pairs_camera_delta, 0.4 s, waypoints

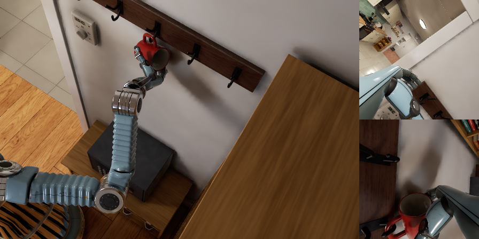R -98 -204 1091, -25 -94 25, 47 10 88, 108, tips 16 27 127, 24 152 128, 6 152 127, -12 152 122, -27 152 106. L -534 -357 957, 94 31 -10, -32 83 -46, 108, tips 16 -23 126, 25 -155 127, 7 -155 127, -11 -156 122, -28 -156 103. Camera 1647, 12 -44 -89

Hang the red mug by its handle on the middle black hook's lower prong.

R: position x=+12 y=+51 z=-15 thumb thumb_x=+0 thumb_y=-4 thumb_z=+0 index index_x=+1 index_y=+4 index_z=+0 middle middle_x=+0 middle_y=+3 middle_z=+0 ring ring_x=+0 ring_y=+4 ring_z=+0 little little_x=-1 little_y=+4 little_z=-4 | L: position x=+0 y=+0 z=+0
